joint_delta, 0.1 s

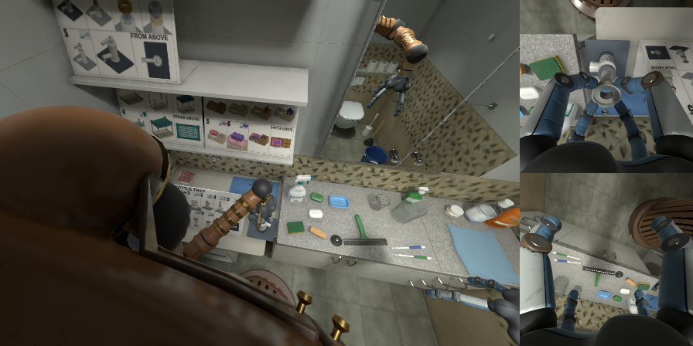R joints 105 76 -99 133 74 -93 -61, 388 -507 478, 0 0 -100, 0 100 0, 195, tips 0 -110 179, 109 0 179, 0 109 179, -109 0 179. L joints -44 -21 31 127 9 -106 -4, 410 227 249, 6 2 -100, -93 37 -5, 50, tips 0 35 178, 34 0 178, 1 -35 178, -35 0 178. Torso joints 687. Base. Head 33 54. Camera 94 37 1122, 49 32 -81, 54 -84 0

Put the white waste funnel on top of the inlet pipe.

L502496498498502504501485t500487494i483501493m499519492r519500492 B500500500
